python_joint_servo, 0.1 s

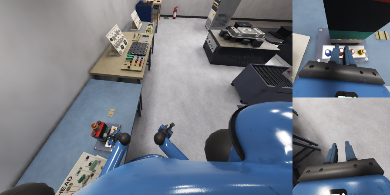R joints -28 -29 119 -45 -83 -96, 328 -260 859, 43 -56 -71, -79 -61 0, 26. L joints -34 -17 109 -45 -93 -89, 366 210 852, 38 60 -71, 85 -53 1, 16. Torso joints 729. Base. Camera 102 -17 1646, 58 -14 -80, -24 -97 0
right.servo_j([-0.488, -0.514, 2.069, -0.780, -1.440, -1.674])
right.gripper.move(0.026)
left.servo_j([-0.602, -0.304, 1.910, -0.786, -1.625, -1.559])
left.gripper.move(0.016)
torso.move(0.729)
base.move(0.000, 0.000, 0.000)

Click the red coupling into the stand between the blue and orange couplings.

left.servo_j([-0.601, -0.302, 1.896, -0.785, -1.616, -1.551])
left.gripper.move(0.000)
